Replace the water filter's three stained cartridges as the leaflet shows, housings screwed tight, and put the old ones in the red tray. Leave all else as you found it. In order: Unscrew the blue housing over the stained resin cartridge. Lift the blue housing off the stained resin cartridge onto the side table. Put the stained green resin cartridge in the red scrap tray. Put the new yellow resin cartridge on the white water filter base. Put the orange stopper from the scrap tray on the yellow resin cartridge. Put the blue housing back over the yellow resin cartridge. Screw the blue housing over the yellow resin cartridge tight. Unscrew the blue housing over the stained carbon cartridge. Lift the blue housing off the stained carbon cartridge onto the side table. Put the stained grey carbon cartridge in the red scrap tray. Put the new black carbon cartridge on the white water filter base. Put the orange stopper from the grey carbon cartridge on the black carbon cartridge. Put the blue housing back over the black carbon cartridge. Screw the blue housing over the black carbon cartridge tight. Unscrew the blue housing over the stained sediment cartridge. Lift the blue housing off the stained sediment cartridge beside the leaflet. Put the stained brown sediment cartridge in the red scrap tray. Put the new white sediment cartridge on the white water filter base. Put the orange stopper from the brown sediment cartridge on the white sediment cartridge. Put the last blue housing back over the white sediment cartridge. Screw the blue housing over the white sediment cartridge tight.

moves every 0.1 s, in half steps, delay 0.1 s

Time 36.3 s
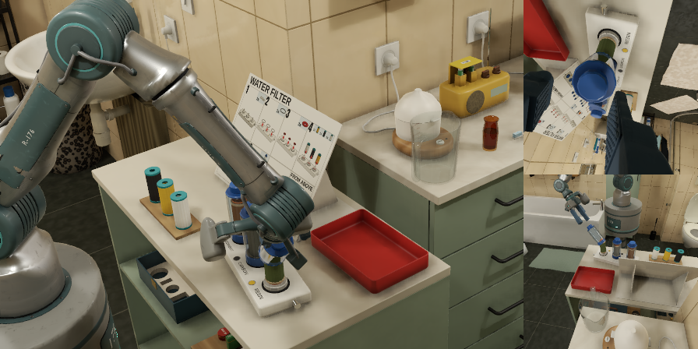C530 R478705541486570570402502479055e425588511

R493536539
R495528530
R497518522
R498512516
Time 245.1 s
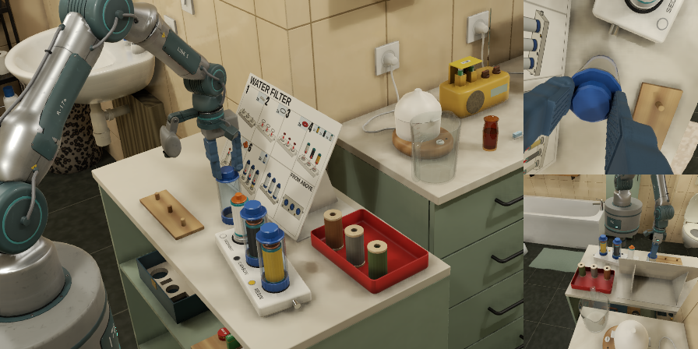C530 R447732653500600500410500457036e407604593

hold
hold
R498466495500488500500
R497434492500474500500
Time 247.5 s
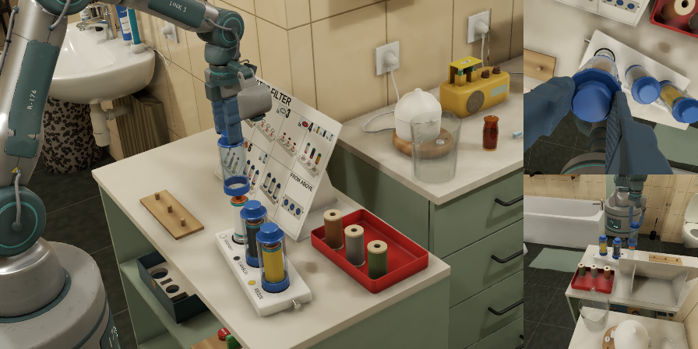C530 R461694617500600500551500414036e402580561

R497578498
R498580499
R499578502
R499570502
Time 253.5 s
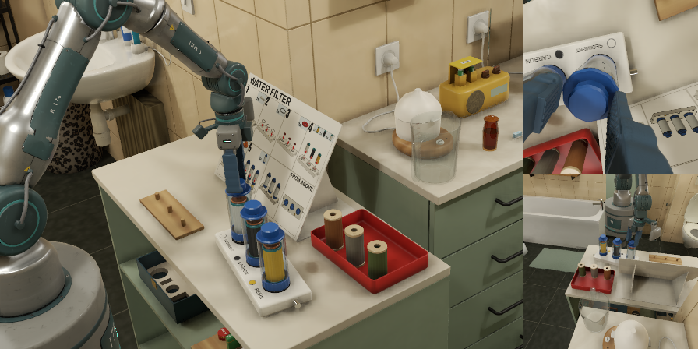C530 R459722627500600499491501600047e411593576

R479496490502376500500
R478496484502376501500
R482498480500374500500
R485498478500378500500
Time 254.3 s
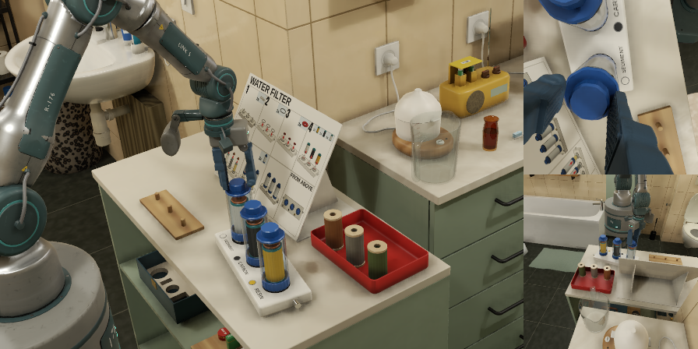C530 R455722621501600500400501502037e408589573

R496496496500500500490
R496496498500508500490
R498496502500538500490
R500496508500574500500
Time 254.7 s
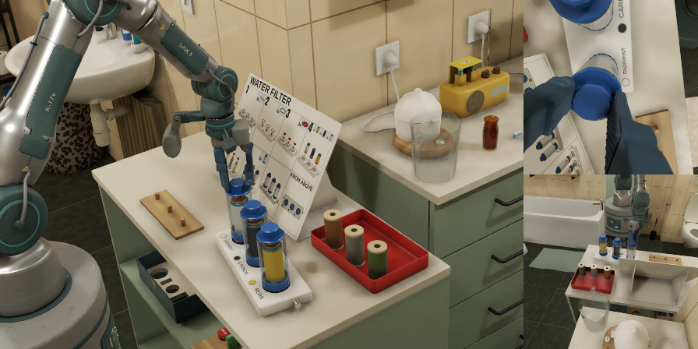C530 R455722622500600500400500510036e408589573

R503496512500604500500
R507496513500620500500
R511496510500626500500
R513496507500628500500
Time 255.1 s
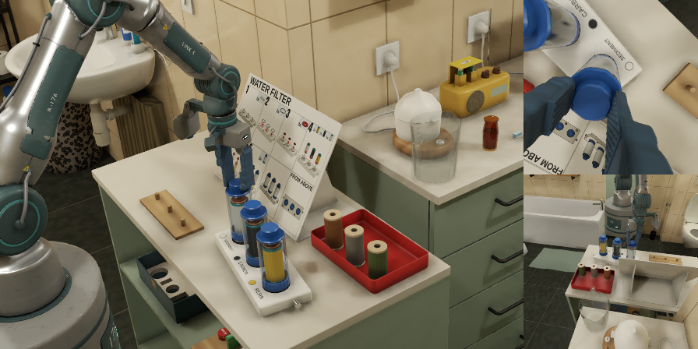C530 R457722625500600499436500577036e410591575

R514496501501628498500
R514496498501628498500
R516496494500628498500
R514498490500628500500
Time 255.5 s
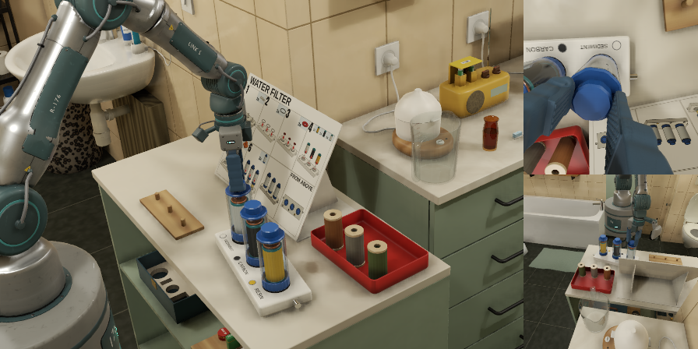C530 R460722626500600500520500598036e411593575

R514498487500628500500
R511498484500628500500
R507498482498628501500
R504498480499628502500
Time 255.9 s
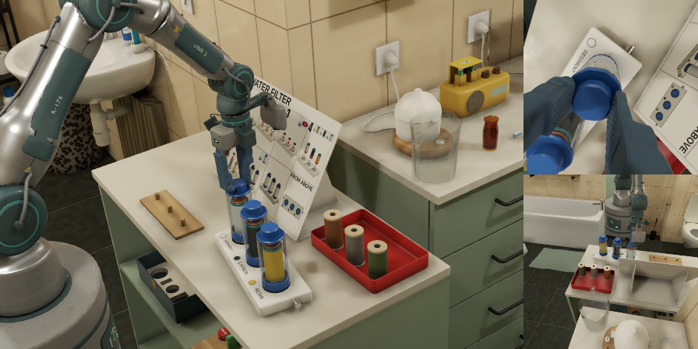C530 R464722623500600500588500547036e413593574

R500498479498628499500
R497500481498624499500
R495498484498604502500
R494498487500580500500
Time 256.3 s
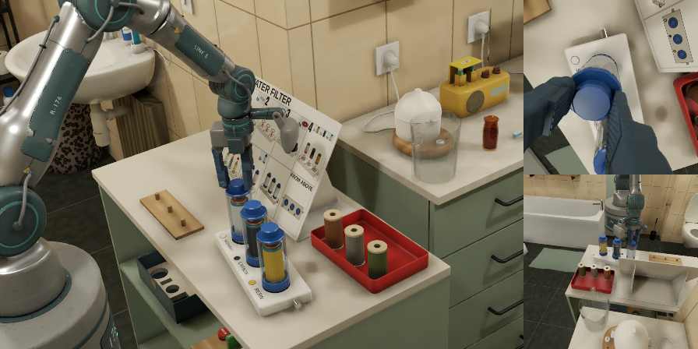C530 R464722619500600500594500466036e413592572

R495498491500546500500
hold
hold
hold
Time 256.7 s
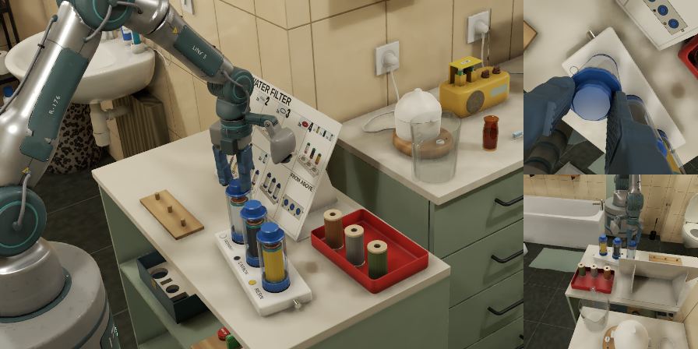C530 R463722619500600500585500448036e413591572

R499498498498502501515
R499498498498502501511
R499498498500500500500
hold
R500496500501480502500
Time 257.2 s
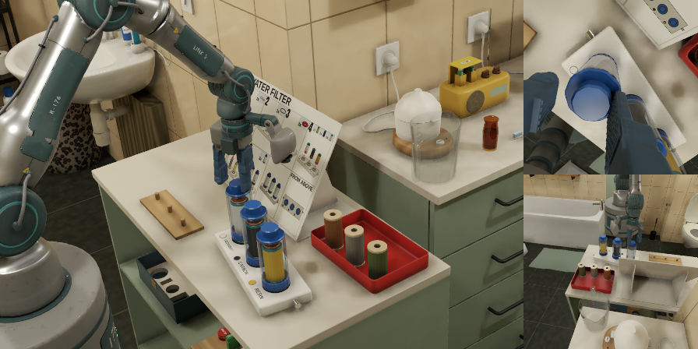C530 R463722619500600500585500448048e413592572

R507496503501446502500
R509496511500412500500
R504498516500388500500
R496498521500378500500
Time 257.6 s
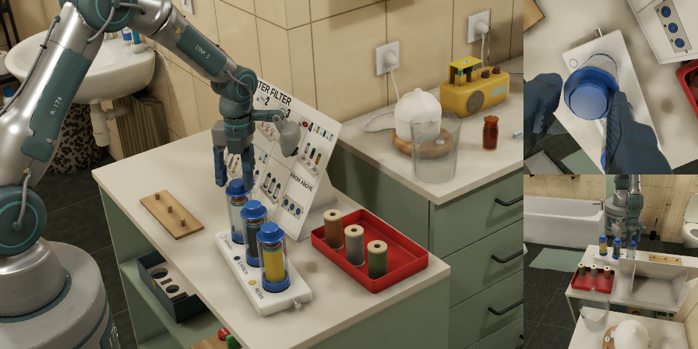C530 R465722620499600499599501489047e414593573

R492498520502376500500
R485498519502376498500
R483498517503374499500
R479498511500374500500
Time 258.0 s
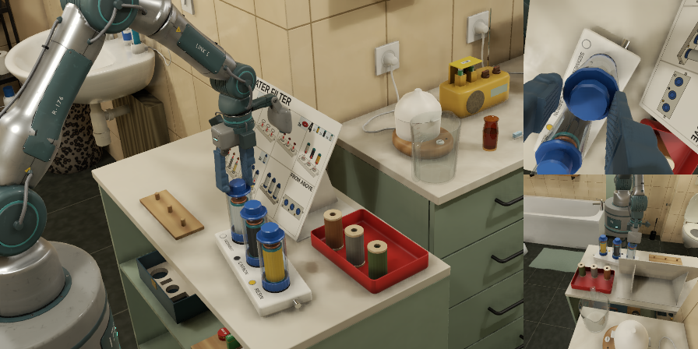C530 R463723625500600499572501570047e413594575

R475496507500376500500
R474496502500376500500
R476496496500376502500
R478498490500374502500
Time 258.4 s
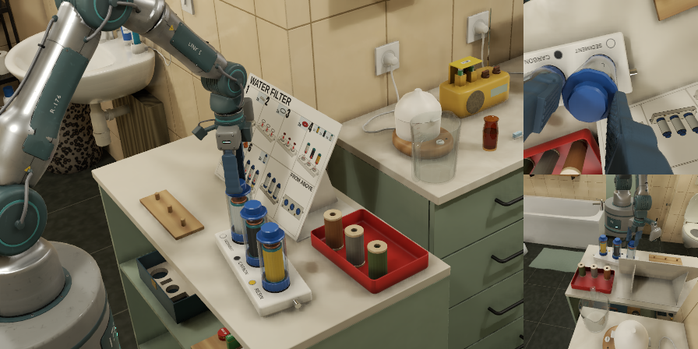C530 R459722627501600499491501600047e410592576

R478498487500374500500
R480498482500376500500
R483496480500376500500
R492498478500388500500
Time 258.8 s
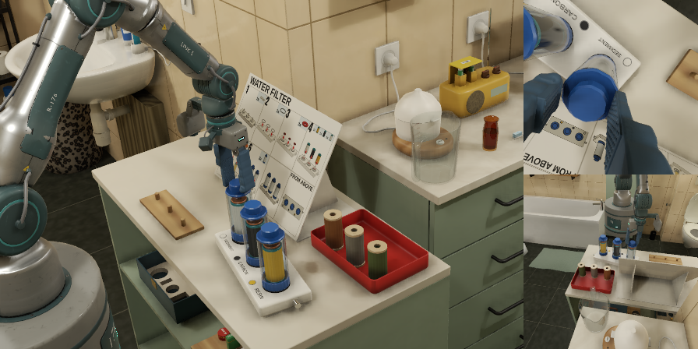C530 R455722624501600500417501556047e408590574

R498498483500408500500
R502498487498440501460
R501496494498472500460
R500496496500494500460
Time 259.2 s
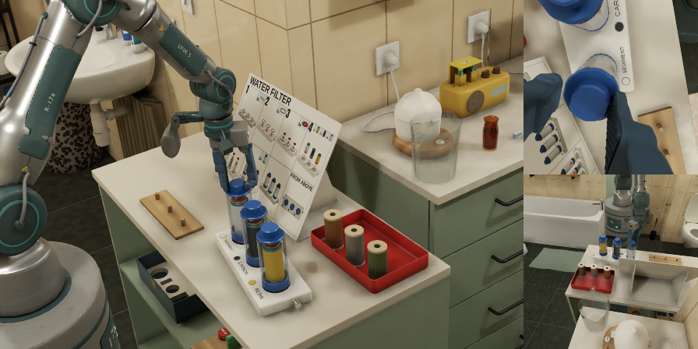C530 R454723621501600500400501502047e408589573

R498496498500500500460
R496496498500500500490
R496496498500500500490
R498498500500520500490
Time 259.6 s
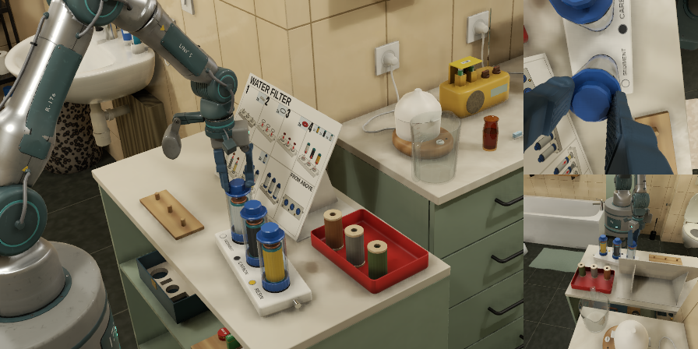C530 R455723621501600500400501501037e408589573

R500498506500556500500
R503498510500590500500
R506498511500612500500
R509498512502622499500
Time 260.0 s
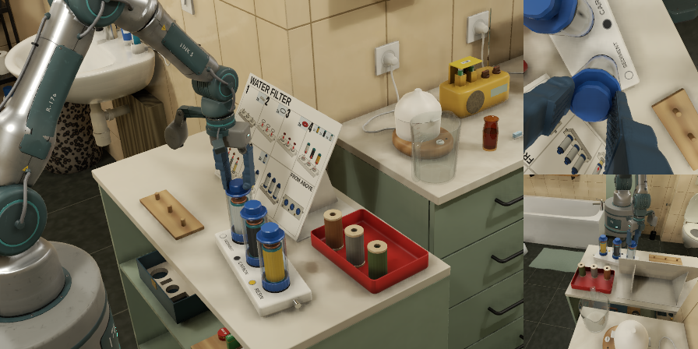C530 R455723624500600499415501553037e409591574

R513496509502624499500
R514496503501624499500
R515496498501626498500
R517496495501626498500
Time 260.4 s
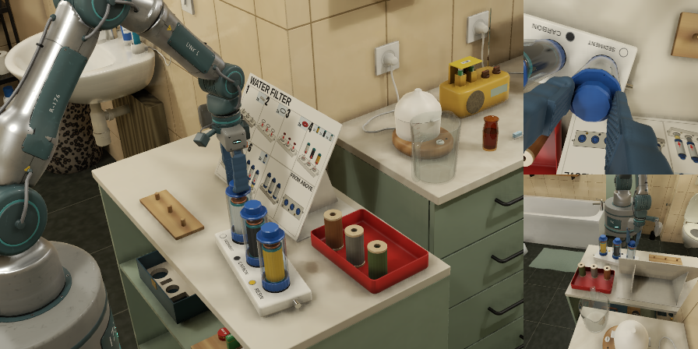C530 R459723626500600499487501599037e411592575

R517496492500626498500
R515498487500626498500
R513498483499626498500
R511498479499624498500
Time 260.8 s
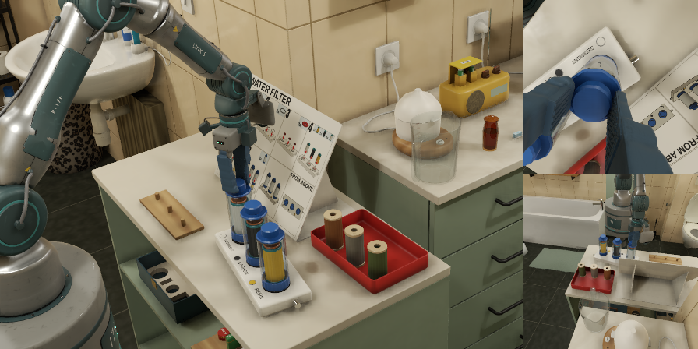C530 R463723625499600500569500572037e413593575

R506498477499624499500
R504498476498624499500
R499498476498626499500
R495498477498614500500
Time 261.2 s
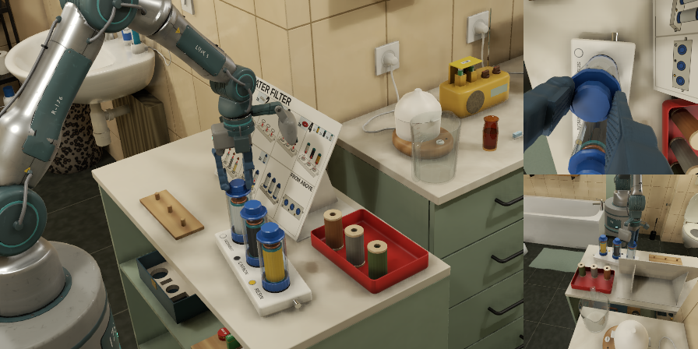C530 R464723621500600500600500492037e414593573

R492498481500592500500
R492498488500560500500
R494498492498528501500
hold
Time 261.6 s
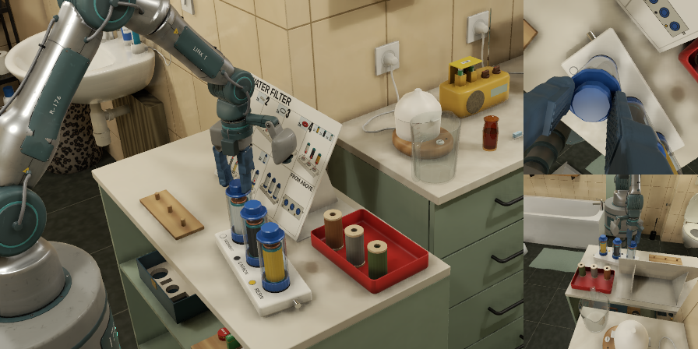C530 R463723619500600501585500447037e413592572

hold
R497498495500498500514
R497498495500498500511
hold
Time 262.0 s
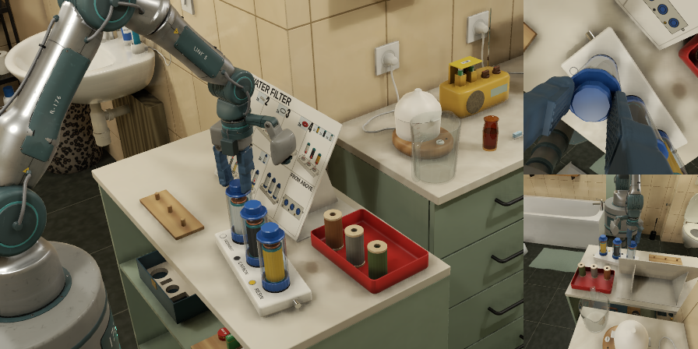C530 R463723618500600500585500447050e413592572

hold
R499498498500494500500
R502496503500462500500
R508496509500426500500
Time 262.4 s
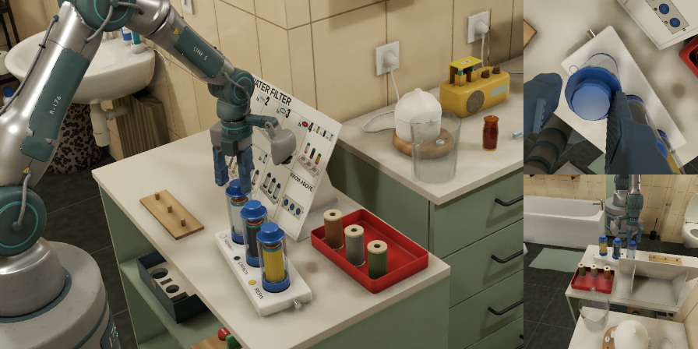C530 R463723619500600500590500456048e413592572

R506496517500398500500
R502496520500384500500
R494496523500376500500
R488496521502374500500
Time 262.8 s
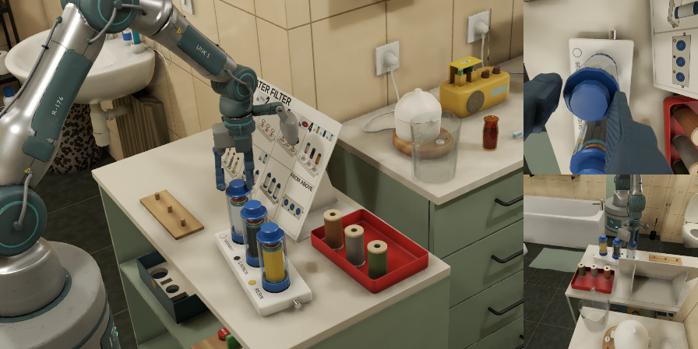C530 R464723623500600499595501532048e414594574

R483496518502374501500
R483494513502376501500
R480496509500376500500
R477496505500376500500
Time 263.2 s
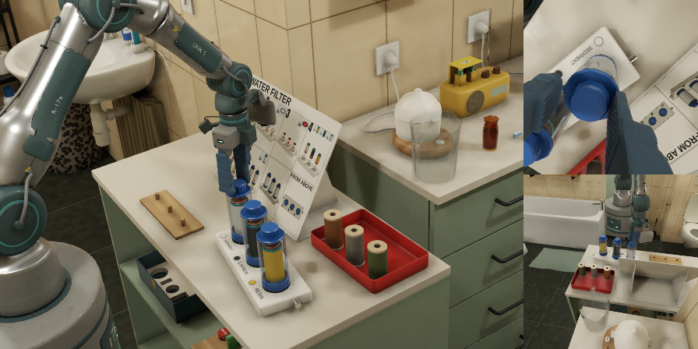C530 R461722626500600499535501594048e412593576

R476498498502376499500
R477496493502376502500
R477498486500374502500
R480498485500378500500
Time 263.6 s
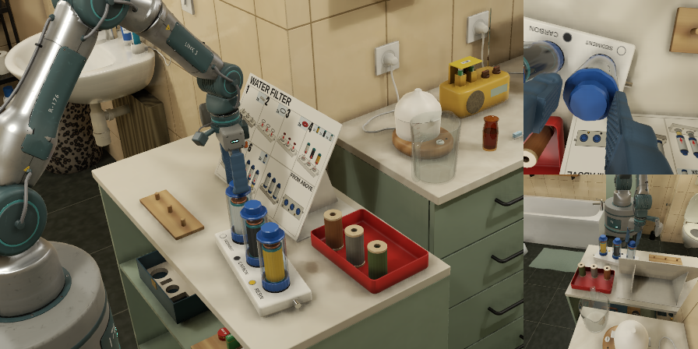C530 R457722626500600500449500586048e410592575

R486498485500398500500
R492496485500422500460
R498498491500456500460
R500498496500484500460
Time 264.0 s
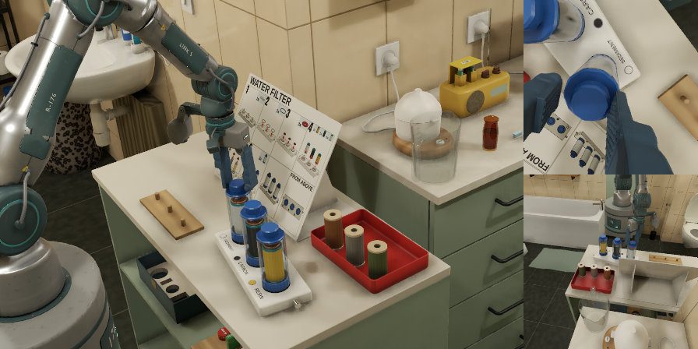C530 R455722623501600500410501544048e409590574

hold
R496496497500502500463
hold
R497498499500506500500
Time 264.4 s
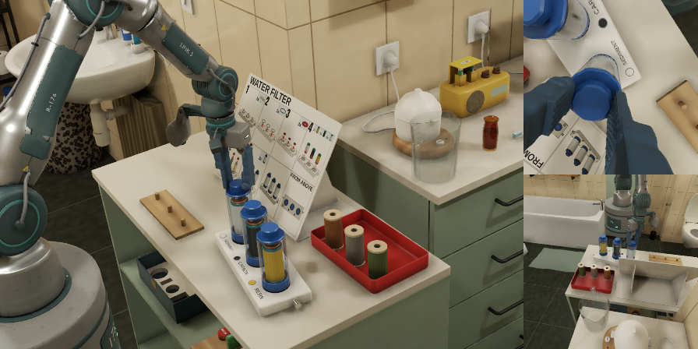C530 R455723623501600500410501544037e409590574

R501498502500536500500
R504498507501574502500
R510498508501604502500
R512496505501618502500
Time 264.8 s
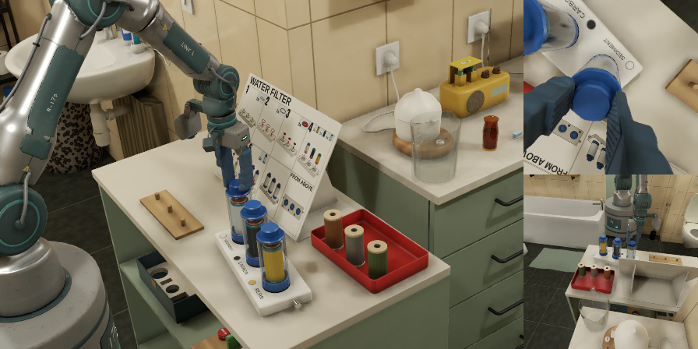C530 R457723625500600499438501579036e409591575

R515498504503622500500
R516498499503624499500
R515498495502626499500
R514500490502626498500
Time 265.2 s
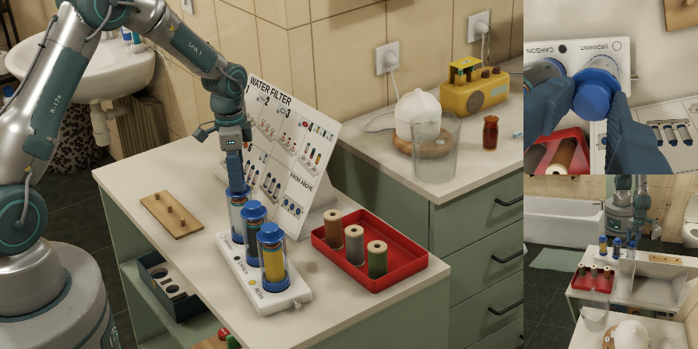C530 R460723626499600499521501598036e412593576

R514500487502626498500
R512500483501626497500
R508500481500626497500
R505498478501624498500
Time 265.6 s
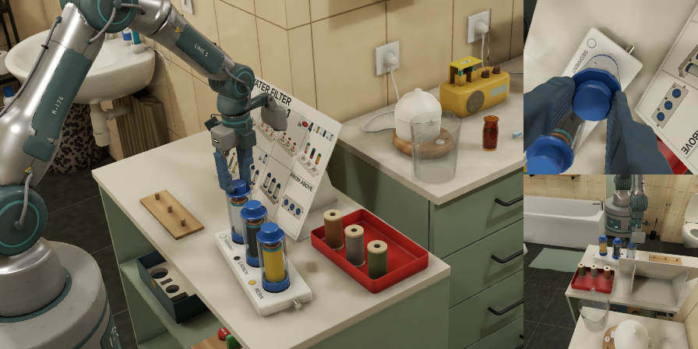C530 R463723623499600500589501546036e413593574

R500498478501624498500
R497498479498622499500
R495500482498604500500
R494500487498578498500
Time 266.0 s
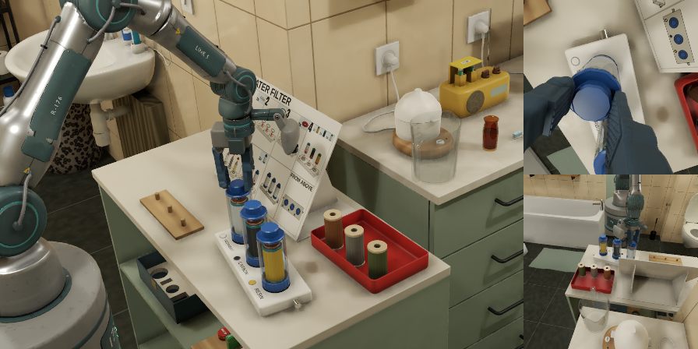C530 R464723620499600501594501465036e414592572

R495500493499544498500
hold
hold
hold
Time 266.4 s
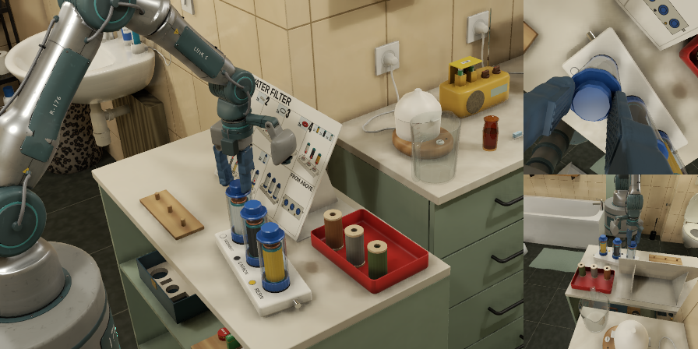C530 R463723619499600501585501447036e413592572

R497500499499500498515
R497500499499500498511
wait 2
R497498499500498500500
hold
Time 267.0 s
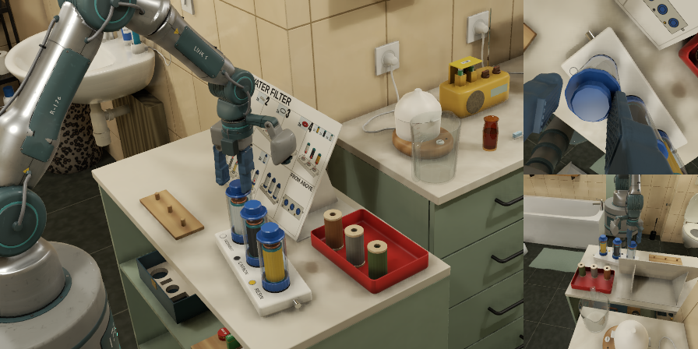C530 R463723619500600500585500447047e413592572

R500498500500480500500
R505496504500450500500
R506496510500420500500
R504496516500400500500
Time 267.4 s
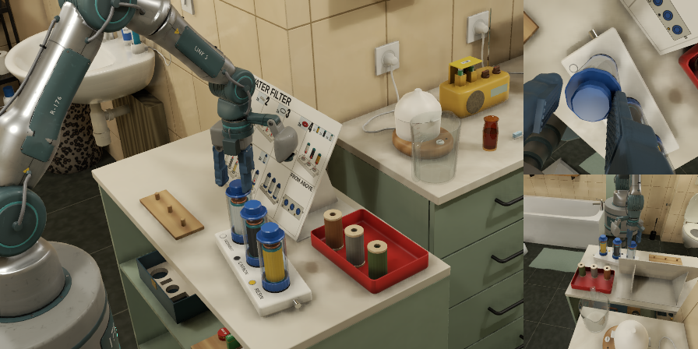C530 R464723620500600500595500467047e414593573

R499498519502390500500
R493496518502388500500
R490496517502388500500
R486494514500388500500
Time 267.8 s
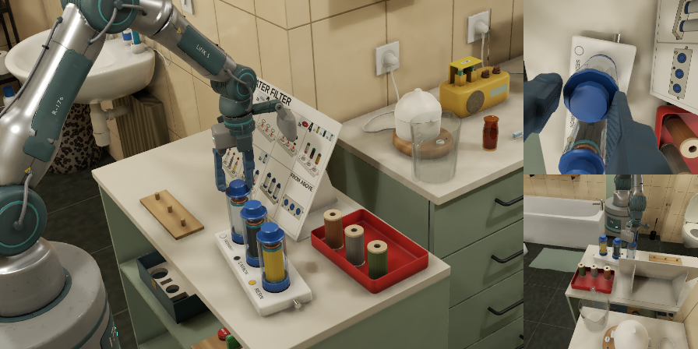C530 R464723624500600499591501543047e413594575

R484496511500388500500
R481498509500388500500
R479498505501388502500
R478498501501388502500
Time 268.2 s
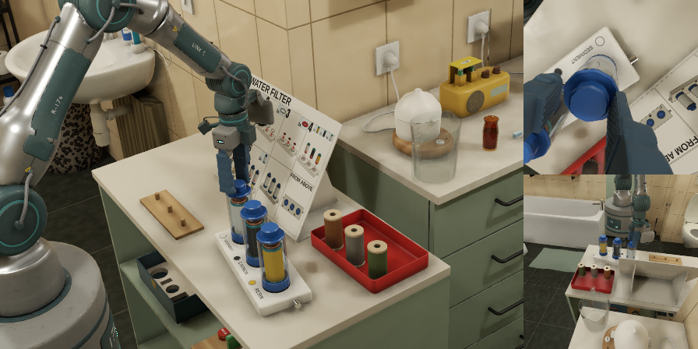C530 R461723626500600499533501594047e412593576

R478498495500388500500
R478498493500388500500
R479496490502388500500
R482496487502388501500
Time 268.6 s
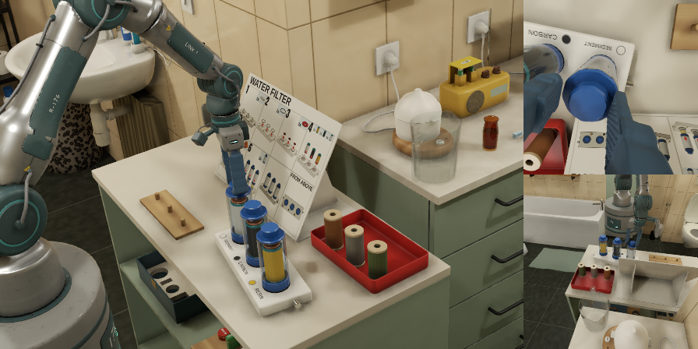C530 R457723626501600499455501589047e409592576

R487496483500400500500
R494496483499418501500
R498496487498446501460
R498498492500474500460
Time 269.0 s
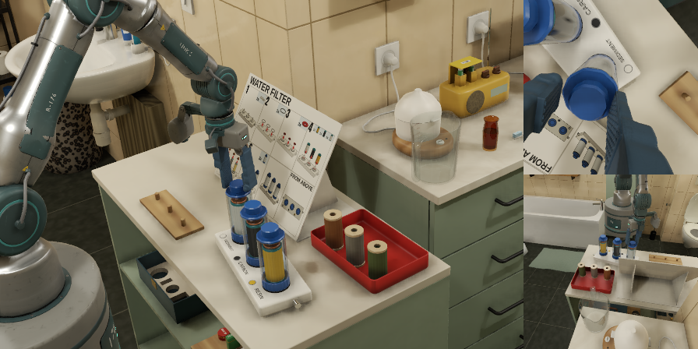C530 R455723623500600500410500543047e409590574

R498498496500494500460
hold
R497496499500500500463
hold
